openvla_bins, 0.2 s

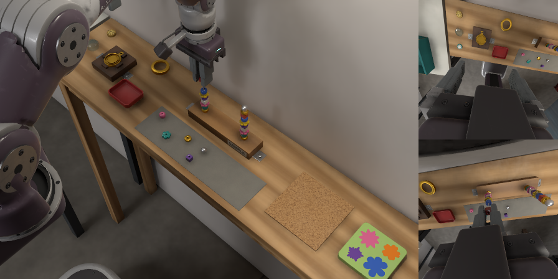R -14 -136 1145, 5 59 80, 75 51 -42, 13. L -238 -316 1145, 4 60 80, 72 53 -44, 94. Base. Camera 976, -5 -60 -80

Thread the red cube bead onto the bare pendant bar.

128 129 129 128 128 128 1 128 128 128 128 128 128 255 128 128 128
